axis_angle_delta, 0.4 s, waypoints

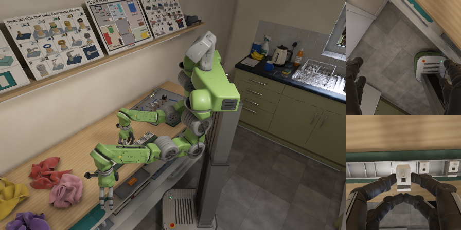R 474 -58 972, 0 -1 -100, -64 -77 0, 15, tips 18 -15 146, 18 16 146, -18 5 142, -18 -5 142. L 482 425 1144, 0 0 -100, 0 -100 0, 126, tips 18 74 147, 18 -74 147, -18 -74 147, -18 74 147. Base. Camera 267 1054 2068, -6 -80 -60, -100 4 5

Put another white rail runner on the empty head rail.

right position: -0.2 -0.2 0.1; rotation: 0.88 -0.47 0.06 0.1; gripper: 0.0; thumb: 0.0 2.8 -1.6; index: 0.0 -4.1 -2.5; middle: 0.0 -2.8 -1.8; ring: 0.0 2.8 -1.9
left position: -0.2 -0.3 0.2
base: 1.3 1.4 0.0
